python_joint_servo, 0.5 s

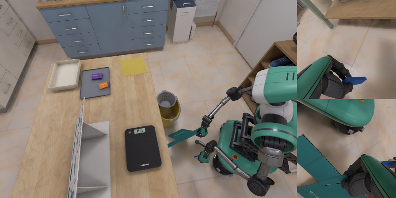R joints 62 10 -78 79 46 -64 -91, 447 81 314, 47 0 -88, -77 49 -41, 0, tips 15 38 124, 19 50 125, 3 50 125, -12 51 120, -29 50 110. L joints 7 40 -17 118 8 -92 125, 382 303 353, 2 -26 -97, 5 -97 26, 9, tips 15 -33 124, 21 -58 126, 4 -57 126, -12 -50 122, -27 -52 109. Torso joints 6. Base. Camera 634 725 1657, 26 -49 -83, -90 -44 -2
right.servo_j([1.082, 0.182, -1.364, 1.376, 0.796, -1.115, -1.582])
right.gripper.move(0.000)
right.move_thumb(0.015, 0.038, 0.124)
right.move_index(0.019, 0.050, 0.125)
right.move_middle(0.003, 0.050, 0.125)
right.move_ring(-0.012, 0.051, 0.120)
right.move_little(-0.029, 0.050, 0.110)
left.servo_j([0.123, 0.699, -0.302, 2.055, 0.143, -1.613, 2.174])
left.gripper.move(0.009)
left.move_thumb(0.015, -0.033, 0.124)
left.move_index(0.021, -0.058, 0.126)
left.move_middle(0.004, -0.057, 0.126)
left.move_ring(-0.012, -0.050, 0.122)
left.move_little(-0.027, -0.052, 0.109)
torso.move(0.006)
base.move(0.000, 0.000, 0.000)

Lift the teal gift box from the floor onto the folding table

right.servo_j([1.106, 0.272, -1.256, 1.494, 1.017, -1.211, -1.657])
right.move_thumb(0.018, 0.066, 0.111)
right.move_index(0.020, 0.032, 0.117)
right.move_middle(0.005, 0.042, 0.121)
right.move_little(-0.028, 0.048, 0.109)
left.servo_j([0.083, 0.858, -0.360, 2.089, 0.083, -1.452, 1.982])
left.gripper.move(0.000)
left.move_thumb(0.015, -0.041, 0.122)
left.move_index(0.021, -0.052, 0.124)
left.move_middle(0.004, -0.053, 0.125)
